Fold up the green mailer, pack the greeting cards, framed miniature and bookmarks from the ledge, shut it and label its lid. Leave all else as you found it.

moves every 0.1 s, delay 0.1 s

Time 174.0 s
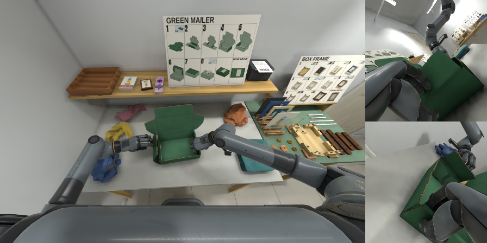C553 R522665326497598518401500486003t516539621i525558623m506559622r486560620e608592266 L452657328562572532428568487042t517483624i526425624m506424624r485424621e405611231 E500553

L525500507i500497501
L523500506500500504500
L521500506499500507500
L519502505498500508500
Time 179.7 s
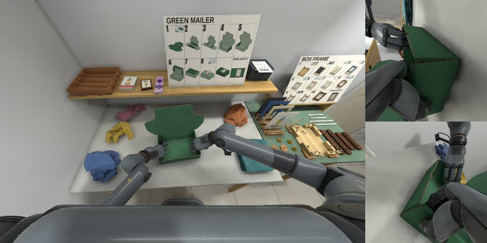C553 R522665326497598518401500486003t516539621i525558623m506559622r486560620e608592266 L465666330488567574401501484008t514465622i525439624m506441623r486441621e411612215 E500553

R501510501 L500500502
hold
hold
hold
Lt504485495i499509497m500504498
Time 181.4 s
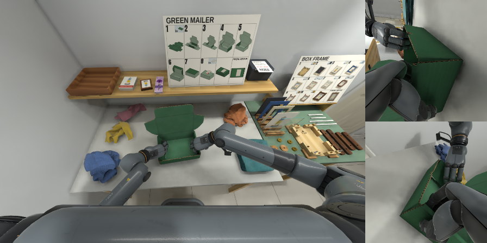C553 R522665326497598518401500486003t516539621i525558623m506559622r486560620e608592266 L465666330488571570401500483029t517474624i526427625m506432624r485432621e410611217 E500553

L502502503486500498500i500502500
L501502503486500498500i500503500
L501503502486500498500
L500504501485500497500i500503500e495501519
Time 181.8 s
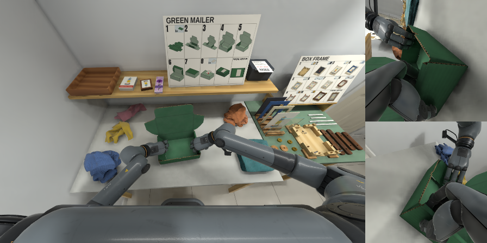C553 R522665326497598518401500486003t516539621i525558623m506559622r486560620e608592266 L466667329491583555401500483028t517474624i526428625m506432624r485432621e406611225 E500553

L500506501483500497500
L500508501481500497500
L499509502480500497500
L499506501483500497500m500499500
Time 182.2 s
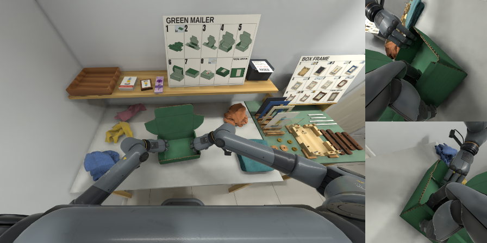C553 R522665326497598518401500486003t516539621i525558623m506559622r486560620e608592266 L466670328495595531401500483027t517474624i526430625m506432624r485432621e404612235 E500553

L499500501489500498500
L498497500495500499500t500495500r500505500
L497497500498500500500
L498498501r500505500
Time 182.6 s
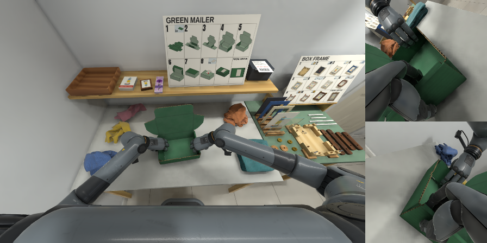C553 R522665326497598518401500486003t516539621i525558623m506559622r486560620e608592266 L465670327496598521401500483025t517471624i526429625m506431625r486434621e403611239 E500553

Lt500497499i500504499m500502499r500501500
Lt501487496i499510498m500505499r500503499
Lt502482494i499513497m500506498r500504499
Lt503473488i499518494m500509497r500506498
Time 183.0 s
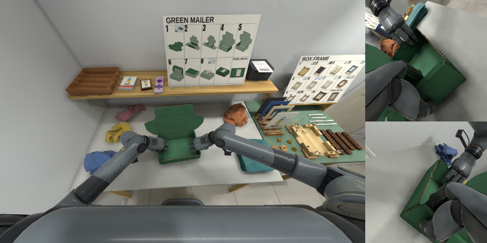C553 R522665326497598518401500486003t516539621i525558623m506559622r486560620e608592266 L465669327496598520401500483016t517466622i525433624m506433624r486435621e403611239 E500553

Lt504471487i499518494m500509497r500506498
Lt504472487i499518494m500509497r500506498
hold
R501510501 L502499502i499517494m500508497
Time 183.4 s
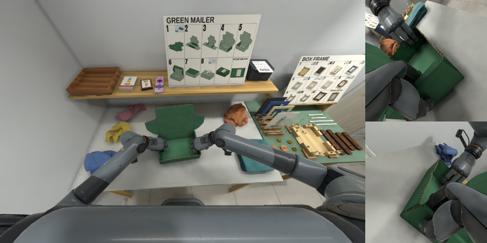C553 R523665326497598518401500486003t516539621i525558623m506559622r486560620e608592266 L465670327496598520401499483009t516462621i525437624m506437623r486437621e403611239 E500553

L502498502
Lt505474487
hold
hold
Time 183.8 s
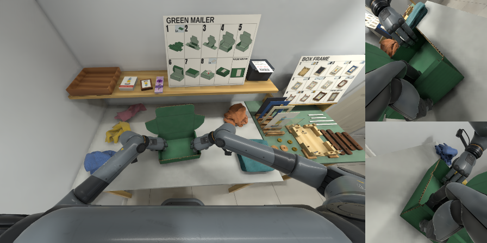C553 R523665326497598518401500486003t516539621i525558623m506559622r486560620e609592266 L465669327496598521401499483008t516461621i525437624m506437623r486437621e403611239 E500553

L501501502501502493500
L501502502502503487500
L500502502502503485500
L501501502502503485500
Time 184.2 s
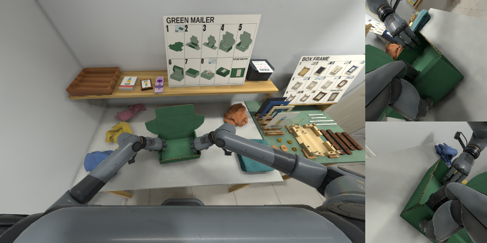C553 R523665326497598518401500486003t516539621i525558623m506559622r486560620e609592266 L464670327510597522402513487007t516460620i525438624m506437623r486437621e401609238 E500553

L502500502502502490500t505476489r500506498
hold
hold
Lt504483493i499512496m500506498r500505498
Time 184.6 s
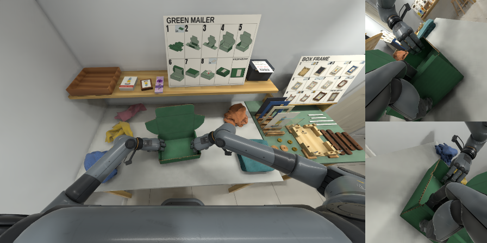C553 R523665326497598518401500486003t516539621i525558623m506559622r486560620e609592266 L464670327518595524403521489006t516460620i525438624m506437623r486437621e400609237 E500553

L503500502t501494498i500504499m500502499r500502500
Lt500501500i500499500m500499500r500499500
L502500502i500499500m500498500r500498500
L501500502t501500501i500502499m500500501r500501500
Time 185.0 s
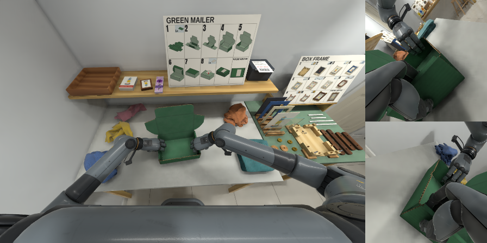C553 R522665326497598518401500486003t516539621i525558623m506559622r486560620e608592266 L464670327519595524403522489012t516464621i525435625m506435624r486436621e400609237 E500553

L499500502t503485496i499511497m500505499r500502499
Lt504472489i499518494m500509497r500505499
L499500501t504469485i498519493m500510496r500505498
Li499518493r500505498
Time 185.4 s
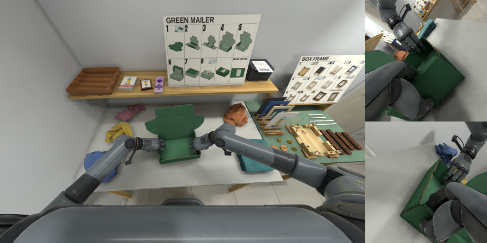C553 R523665326497598518401500486003t516539621i525558623m506559622r486560620e609592266 L464669327519595524403522489004t516459621i525440624m506439624r486438621e400608237 E500553

Lt505473486m500508496r500505498
L501500502
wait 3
R500509501500501497500 L501502502499498505500
R500508501500501495500 L502503502498497511500
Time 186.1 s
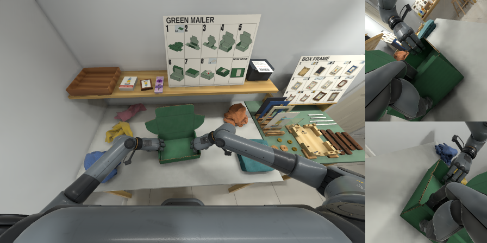C553 R523665326498598518401500486003t516539621i525558623m506559622r486560620e608592266 L464669327518596524403521489003t516459621i525440624m506439623r486438620e400608237 E500553

R500508501500501494500 L503503502498497513500
R500508501500501494500 L503502502498497513500
R501507500500501494500 L503503502497497514500
R501507500500502494500 L503504502497498513500m500507497r500503500
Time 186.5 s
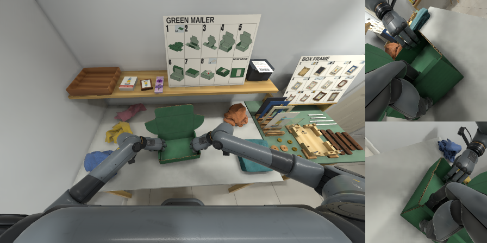C553 R522665326505598519401508487004t516538621i525558623m506559622r486559620e607593267 L464670327499598521401502484003t516459621i525440623m506439623r486439620e402610240 E500553

R501507496499505496500 L502505504499501509500
R500508491499507498500 L500505506500505503500
R499507488499508499500 L499505506499508501500
R499507487499508499500t506530485i499486494m500496498r500497499 L498505506499508501500
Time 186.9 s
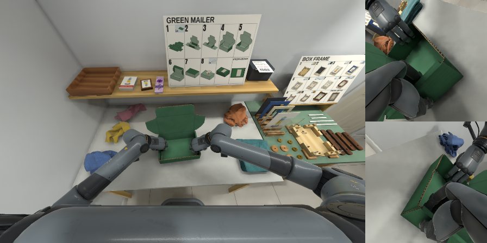C553 R522665324511598519401512495004t515538621i524557622m506559622r486559620e607595264 L464670329490597520401492488003t516460621i525441623m506440622r486440620e402610244 E500553

R499507490499505499500 L498505504499505501500
hold
Lt505471485i499515495m500506499r500503499
hold
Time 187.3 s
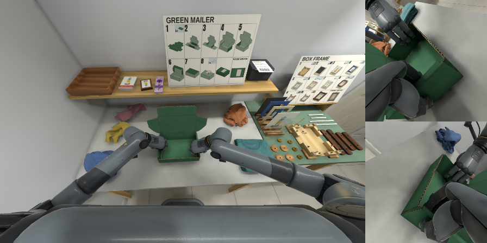C553 R522665322512598518401512501004t515538621i524557623m506559622r486559620e607596261 L464670330491597521401492494004t516460621i525440624m506440623r486440620e401609246 E500553

R500507497 L498505501500500500500t504478490i499512496m500504499
L500505501t501492497i500504498m500502499r500501500
L501505500t500501500i500499500m500500499r500499500
L501504500499500501500i500498500m500498500r500498500
L501503500t500500499i500497500m500497500r500497500
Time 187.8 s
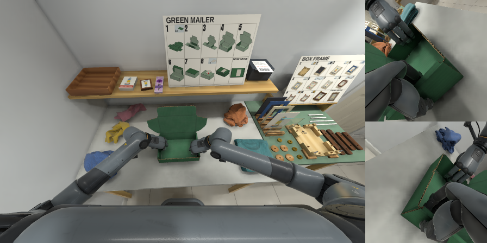C553 R522665322512598518401512501004t515538621i524557622m506559622r486559620e607596261 L465670330491597521401492494007t516463622i525440623m506440622r486440620e401609246 E500553

Lt500500499i500498500m500497500r500497500
Lt500506500i501494500m500494500r500494500
Lt501509501i501493501m500492501
Lt502511502i501492501
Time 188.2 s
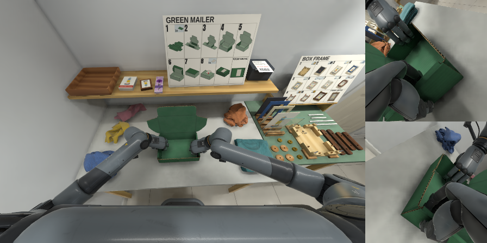C553 R522665322512598518401512501004t515538621i524557622m506559622r486559620e607595261 L465671329491597520401492494017t516467622i525434624m506434623r486434620e402609246 E500553

Lt501506501i501494501m500497501
Lm500500501
Li500499500
Rt507530485m500496499 L499500499i500503500r500500501
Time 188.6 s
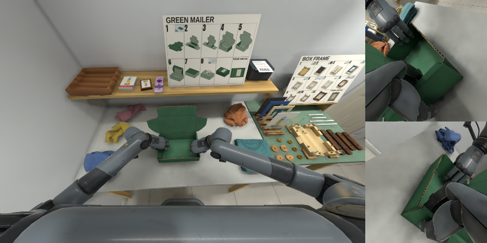C553 R522665322512598518401512501004t515538621i524557622m506559622r486559620e607595261 L465671329491597520401492494030t517475623i526427625m506429624r486432620e402609246 E500553

Li500505500
hold
Li500504499
hold
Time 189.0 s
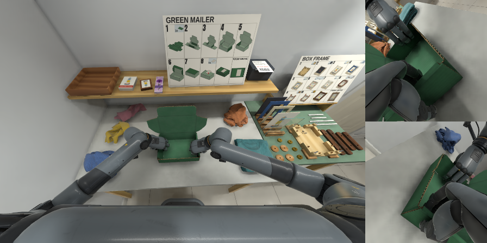C553 R522665322512598518401512501004t515538621i524557622m506559622r486559620e607595261 L465671329490597520401492494029t517475623i526430625m506430624r486432621e401609245 E500553

Li500504499
Li500504500m500501500
L499500502504500499500m500502500
L499499503510500497500e501502484
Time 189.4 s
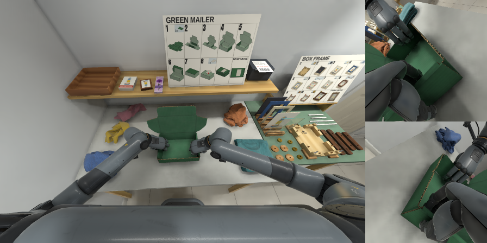C553 R522665321512598518401512501004t515538621i524557622m506559622r486559620e607595261 L465671329491597522401492493027t517475623i525432625m506431624r486432621e401609244 E500553

L499497504515501496500
L499497505517501496500
L499498506517500496500
L499498506517500496500
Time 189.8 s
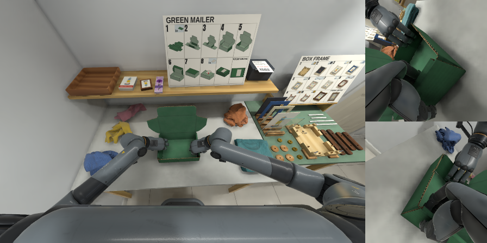C553 R522665322512598518401512501004t515538621i524557622m506559622r486559620e607595261 L465669332497590544400500493026t517475623i525433625m506432624r486432621e401609235 E500553

L499498505517500496500
L499499505517500496500
Rt508531485i499486495 L498499504513500496500t500496500i500501500m500505500r501506500
L496499502506500496500
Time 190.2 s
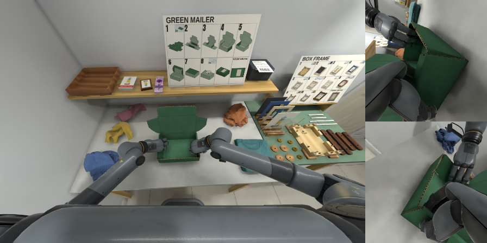C553 R522665322512598518401512501004t515538621i524557623m506559622r486559620e607595261 L465668335502577563400507494025t517474623i525432625m506433624r486433622e401608229 E500553

L497500501502500496500i500501500m500505500r501506499
L498500501t500497501m500500499r501506499
Lt500499500i500503499m500501499r500502499
Lt500501500i500502500m500500499r500497499
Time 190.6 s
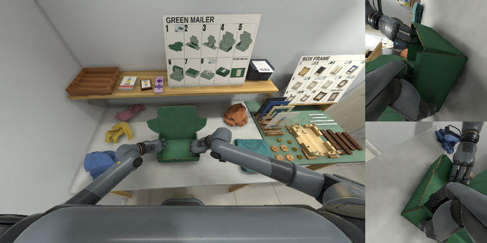C553 R522665321512598518401512501004t516538622i524558623m506559622r486560620e607595261 L464667335505576565401511494020t517470624i525433625m506435624r486437622e399607229 E500553

Rt507529485r500497499 Li500502500r500496499
L499501501t500501500
L498501501499500499500t500495500i500501499m500500501r500499500
L497501500500500497500t500495500m500500501r500499500
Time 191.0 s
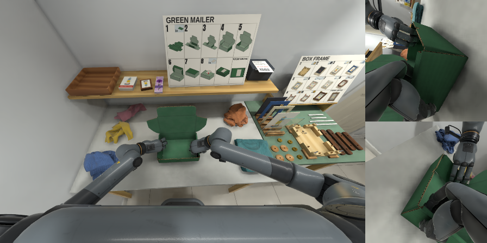C553 R522665322512598518401512501004t516538622i524558623m506559622r486560620e607596261 L464667335505576565401511494021t517471623i525433625m506434625r486434621e398607230 E500553

L497501500500500497500
Lt500496500i500500501m500501499
Lt500496500i500499500m500501499
hold
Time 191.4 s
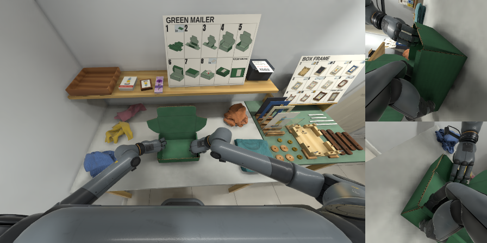C553 R522665321512598518401512501004t516538622i524558623m506559622r486560620e607596261 L463668335507576565401514494016t517465624i525432625m506433625r486433621e396605230 E500553

Lt500496500i500500499
Lt500496500i500501500
Li500500501
L501500501t500513500i500502500m500501499
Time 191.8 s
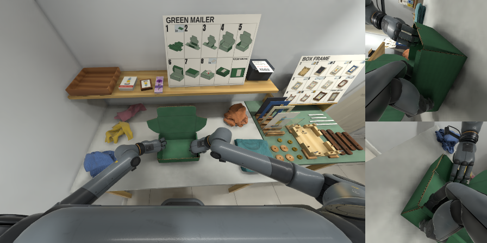C553 R522665321512598518401512501004t516538622i524558623m506559622r486560620e607596261 L463668335507576565401514494014t517461624i526431625m506432625r486433621e396605230 E500553

L502500501t500516499r500500501
L503501500497500500500i500503499
L502504500491501501500t500505500r500499500
L500506500487502502500t500499500e501502514
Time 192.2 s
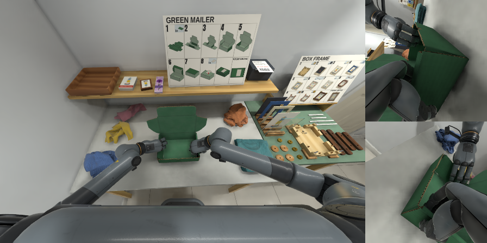C553 R522665322512598518401512501004t516538622i524558623m506559622r486560620e607596261 L464668335507580560401513494027t517476623i525432625m506433624r486432621e397606232 E500553

L500507500486502503500
L501507500486501503500m500499500
L500508500486501502500
L499505500489501499500t500496500i500500501m500504500r500505500
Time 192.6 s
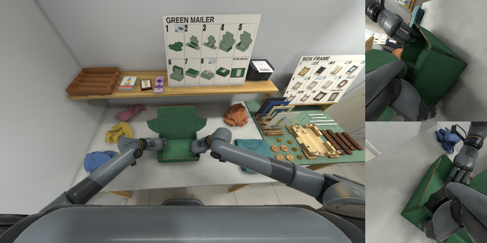C553 R522665321512598518401512501004t516538622i524558623m506559622r486560620e607596261 L465672333505590543401508494026t517474623i525433625m506432624r486432621e398607239 E500553

L497500500494501495500i500499500
L496498501498501494500t500496500m500499500r500505500
L496498501t500497501m500498500r500500499
Lt500497500r500500499
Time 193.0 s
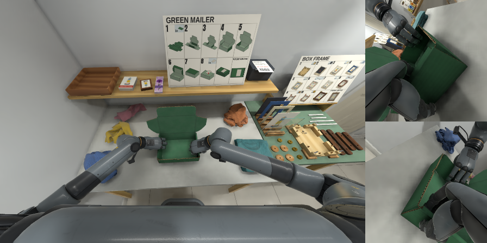C553 R522665321512598518401512501004t516538622i524558623m506559622r486560620e607596261 L464672333511592537401514495022t517470623i525432625m506432625r486434622e396605241 E500553

Lt500496500
Lt500495500r500501500
hold
Lt500496500r500501500
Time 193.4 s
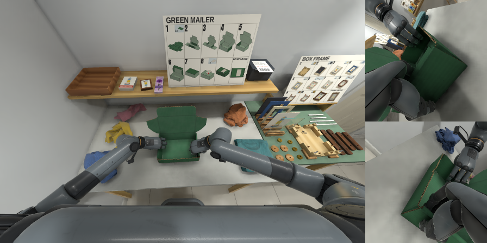C553 R522665321512598518401512501004t516538622i524558623m506559622r486560620e607596261 L464671333511592538401514495017t517465624i525431625m506432625r486433621e396605241 E500553

Lt500496500
Lt500496500
Lt500500499
Ri499486494m500497499r500498500 Lt501488495i499508498m500505498r500503499
Lt503475488i499515496m500509497r500505498
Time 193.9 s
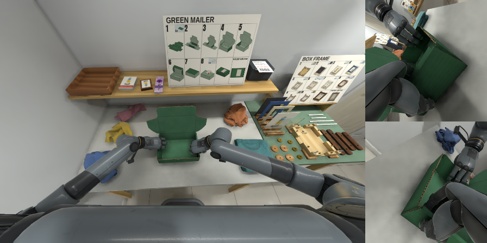C553 R522665321512598518401512501004t516538622i524558623m506559622r486560620e607596261 L463671333511592538401514495015t517463624i525431625m506431625r486432622e396605241 E500553

L500500501t505467483i498520494m500511496r501507498
L502499501t505470484i499515495
Li499514495m500508497
Rt507530484m500496499r500497499 Lr500506498
hold
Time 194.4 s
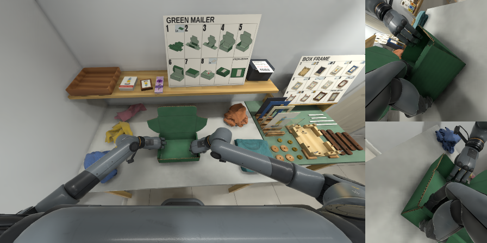C553 R522665321512598518401512501004t516538622i524557623m506559622r486560621e607595261 L463671333510592538401513495004t516457621i525438623m506436623r486435621e396605241 E500553

hold
L503501500504499501500
L504503499508499503500
L504504498509499504500
L503505498509499504500
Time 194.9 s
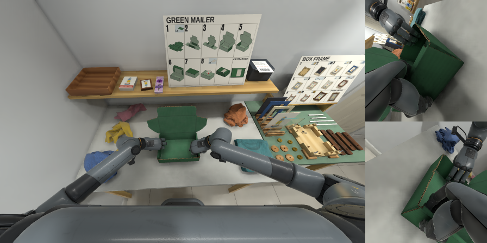C553 R522665322512598518401512501004t516538621i524558623m506559623r486560620e607595261 L463672334506589546401510495003t516457621i525438623m506436623r486435621e397606238 E500553

L503507499506500503500
L503508499502500502500
L503511499500500502500
L502512499
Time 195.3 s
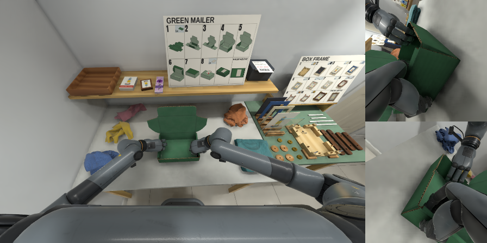C553 R522665322512598518401512501004t516538621i525558623m506559623r486560621e607596262 L463673334503586551400506495003t516457621i525438623m506437623r486436620e398607236 E500553

L502512499t506471484r500504499
L502512500498500501500
hold
hold
L502512499504500501500
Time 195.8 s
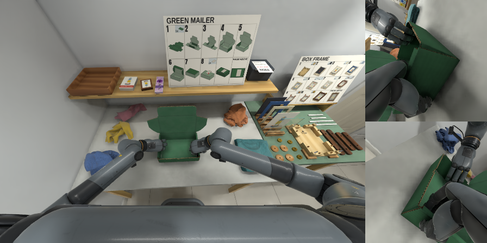C553 R522665322512598519401512501004t516538621i525558623m506559623r486560621e607596262 L463673334502586551400506495003t515457621i525438623m506437623r486436620e398607237 E500553

L502512498510500501500
L502512498513500501500
L502512498513500501500
L501512498509501501500
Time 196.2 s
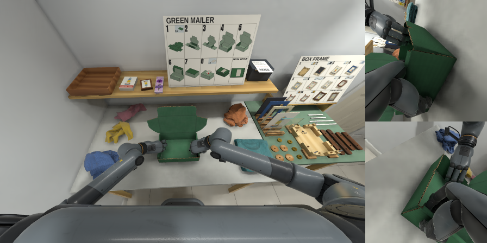C553 R522665322512598518401512501004t516538621i525558623m506559623r486560621e607596262 L463672334501579562400506494004t516458622i525439623m506437623r486436621e400608231 E500553

hold
L500512498506502500500
hold
hold
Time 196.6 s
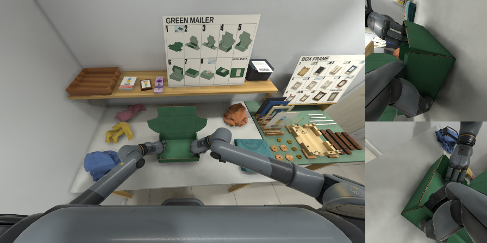C553 R521665322512598518401512501004t516538621i525558623m506559623r486560621e607596262 L463672334500578563400505494004t516458622i525439623m506437623r486436621e401609230 E500553

R500507500 Lt505473486i499512496m500506498
Lt504479490i499508497m500504498r500503499
Lt503484493i500505498m500502499r500502500
Lt503487495i500504499
Lt502489496i500502499m500501499
Lt502491497i500502500m500501500
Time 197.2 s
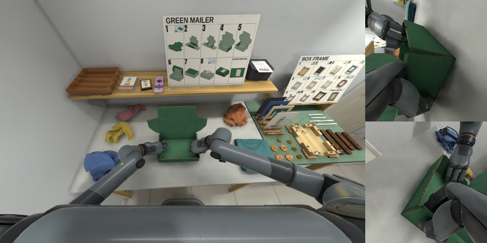C553 R521665322512598518401512501004t516538621i525558623m506559623r486560621e607596262 L463672334500578563400505494005t516459622i525438623m506436624r486436621e400609230 E500553

Lt502492497i500501500
Lm500501500
Lt501493498i500501500m500500499
hold
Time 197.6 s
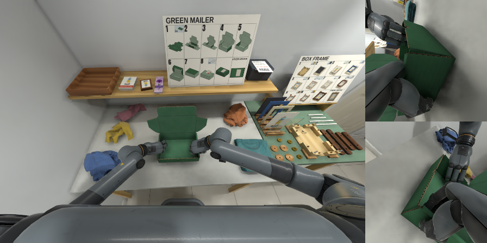C553 R521665322512598518401512501004t516538621i525558623m506559623r486560621e607596262 L463672334500577564400505494006t517459622i525438624m506436624r486436621e400609230 E500553

L499512498t501493498i500500499
Lm500500501
Lt501494498
hold
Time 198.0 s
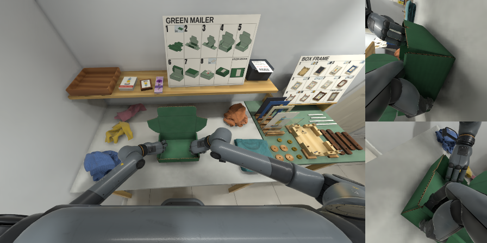C553 R521665322512598518401512501004t516538621i525558623m506559623r486560621e607596262 L463672334500577564400505494007t517460623i525437623m506436624r486436621e400609230 E500553

R500507499 Li500500501
hold
hold
Rt506527486i499487495m500497499 L499512498507502500500
